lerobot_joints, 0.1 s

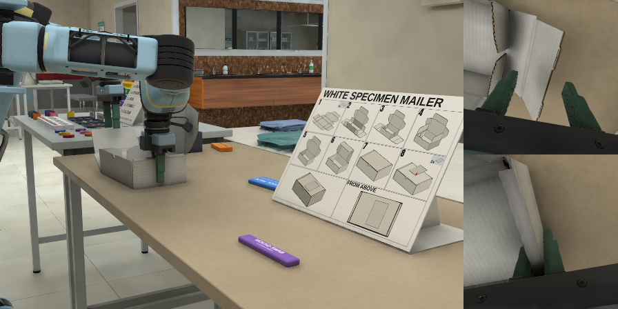R joints 110 25 -106 100 83 -73 76, 468 -91 25, 0 0 -100, 0 -100 0, 9. L joints 136 48 -120 111 -80 69 -122, 469 234 135, 1 -7 -100, 0 100 -7, 59. Torso joints 425. Base. Camera -138 -1355 331, 54 82 -17, 83 -55 0
{"right_j1.pos": 110.1, "right_j2.pos": 25.3, "right_j3.pos": -106.0, "right_j4.pos": 99.7, "right_j5.pos": 82.7, "right_j6.pos": -73.1, "right_j7.pos": 76.4, "right_grip.pos": 8, "left_j1.pos": 135.9, "left_j2.pos": 47.9, "left_j3.pos": -120.2, "left_j4.pos": 111.4, "left_j5.pos": -79.8, "left_j6.pos": 68.6, "left_j7.pos": -122.1, "left_grip.pos": 54, "t1.pos": 425.3, "forward.pos": 0.0, "left.pos": 0.0, "turn_left.pos": 0.0}

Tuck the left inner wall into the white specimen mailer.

{"right_j1.pos": 109.6, "right_j2.pos": 25.3, "right_j3.pos": -106.3, "right_j4.pos": 99.5, "right_j5.pos": 82.5, "right_j6.pos": -72.6, "right_j7.pos": 76.1, "right_grip.pos": 6, "left_j1.pos": 134.4, "left_j2.pos": 54.2, "left_j3.pos": -118.4, "left_j4.pos": 110.9, "left_j5.pos": -76.4, "left_j6.pos": 66.3, "left_j7.pos": -129.2, "left_grip.pos": 54, "t1.pos": 425.0, "forward.pos": 0.1, "left.pos": 0.0, "turn_left.pos": 0.0}
